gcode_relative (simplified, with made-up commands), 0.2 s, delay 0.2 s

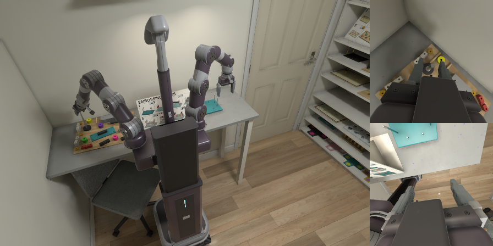R 231 -470 252, 0 0 -100, 0 -100 0, 94. L 537 507 171, 54 35 -77, 55 -83 0, 40. Base. Camera -912 182 1094, 73 -22 -65, -33 -94 -5

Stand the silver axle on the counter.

T2 G91 G1 X0.0 Y0.1 Z0.4 A0.0 B0.0 C0.0 S0.0
